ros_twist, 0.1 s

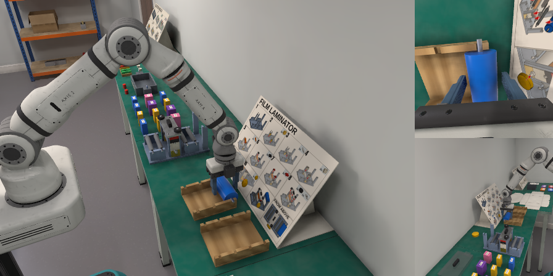R 604 -139 35, 0 0 -100, 100 -5 0, 65. Base. Camera 205 -889 789, 35 76 -55, 90 -43 -3

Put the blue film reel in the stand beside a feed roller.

twist: {linear: {x: 0.004, y: 0.000, z: 0.003}, angular: {x: 0.00, y: 0.00, z: 0.00}}
gripper: {position: 0.041}
cmd_vel: {linear: {x: 0.000, y: 0.000}, angular: {z: 0.00}}
